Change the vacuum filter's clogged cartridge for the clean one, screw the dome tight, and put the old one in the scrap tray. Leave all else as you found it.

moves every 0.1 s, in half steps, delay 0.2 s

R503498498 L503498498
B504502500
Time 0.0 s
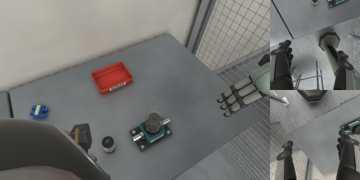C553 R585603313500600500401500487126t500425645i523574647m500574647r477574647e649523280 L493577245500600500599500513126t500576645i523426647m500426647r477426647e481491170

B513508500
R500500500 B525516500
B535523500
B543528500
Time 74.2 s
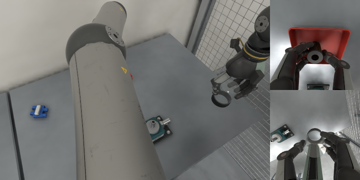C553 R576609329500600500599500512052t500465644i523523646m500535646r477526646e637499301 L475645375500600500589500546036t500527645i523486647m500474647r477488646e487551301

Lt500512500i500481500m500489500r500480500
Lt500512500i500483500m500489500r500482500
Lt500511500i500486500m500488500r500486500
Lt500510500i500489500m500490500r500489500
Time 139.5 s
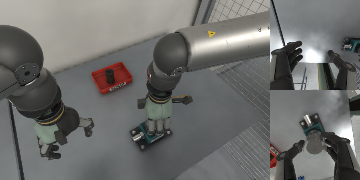C553 R520631312501600500517500401057t500462644i523525646m500536646r477528647e589535308 L461616289500600500589500546073t500546645i523456646m500455646r477456647e428533226

Rt500489500i500518500m500510500r500513500
Rt500486500i500523499m500511500r500515500
Rt500491500i500514500r500512500
Rt500497500i500506500m500503500
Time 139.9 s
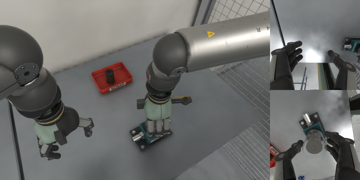C553 R519631312500600500516500401071t500455644i523537647m500544646r477538647e589535309 L460616289500600500589500546073t500546645i523456646m500455646r477456647e428533226

Rm500499500r500503500
Rt500502500
Rm500498500
hold
hold
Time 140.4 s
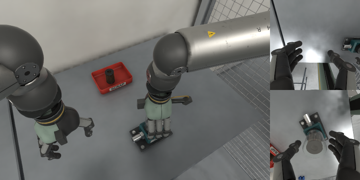C553 R519631312500600500516500401079t500451644i523547646m500548646r477547647e589535309 L461616289500600500589500546073t500546645i523456646m500455646r477456647e428533226

R502484499t500496500i500504500m500503500r500504499
R502468499t500493500i500507500m500507500r500508500
R502460499t500490500i500510500m500510500r500510500e499468491
R501458497t500489500i500511500m500511500r500511500e496458486
R501454497t500489500i500509500m500510500r500509500
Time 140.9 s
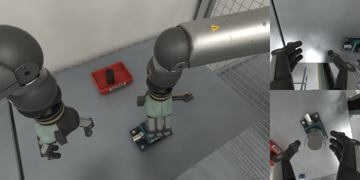C553 R519627313500600500516500401087t500447645i523552647m500552647r477552647e589533308 L461616289500600500589500546073t500546645i523456646m500455646r477456647e428533226

R503452498m500506500
R513452502t500496500e510462489
R523454503e519452489
R537458508
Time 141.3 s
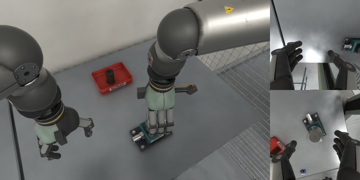C553 R519617312500600501516500401108t500436645i523562647m500562647r477562647e590525306 L461616289500600500589500546073t500546645i523456646m500455646r477456647e428533226

R552466513
R570480516
R581488519
R587492520
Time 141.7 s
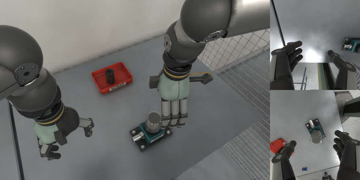C553 R528609315500600501516501401110t500435645i523562647m500563647r477563647e598516306 L461616289500600500589500546073t500546645i523456646m500455646r477456647e428533226

R587492520e574486511
R583490518
R579490515
R580492517
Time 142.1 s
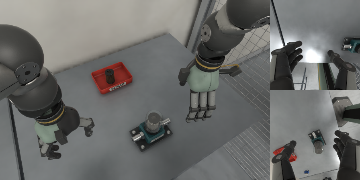C553 R546608320500600501516501401110t500435645i523562647m500563647r477563647e615514310 L461616289500600500589500546073t500546645i523456646m500455646r477456647e428533226

R580492517
R569496514
R551498511
R526500505
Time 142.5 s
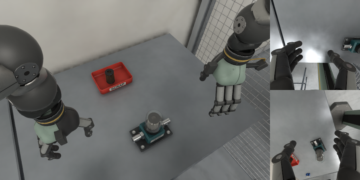C553 R563606324500600501516501401110t500435645i523562647m500563647r477563647e632512311 L461616289500600500589500546073t500546645i523456646m500455646r477456647e428533226

hold
R502498499
hold
hold
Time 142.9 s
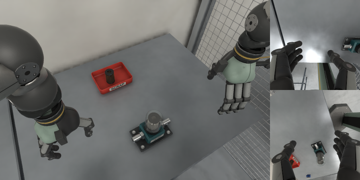C553 R568606325500600500516500401110t500435645i523562647m500563647r477563647e637512310 L461616289500600500589500546073t500546645i523456646m500455646r477456647e428533226

hold
hold
hold
hold
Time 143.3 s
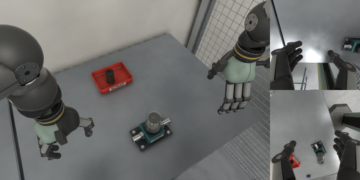C553 R568606326500600500516500401110t500435645i523562647m500563647r477563647e637512310 L461616289500600500589500546073t500546645i523456646m500455646r477456647e428533226

hold
hold
hold
hold
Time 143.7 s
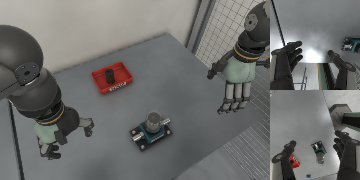C553 R568606326500600500516500401110t500435645i523562647m500563647r477563647e637512310 L461616289500600500589500546073t500546645i523456646m500455646r477456647e428533226

hold
hold
hold
hold
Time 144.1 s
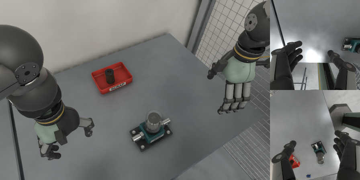C553 R568606326500600500516500401110t500435645i523562647m500563647r477563647e637512310 L461616289500600500589500546073t500546645i523456646m500455646r477456647e428533226

done
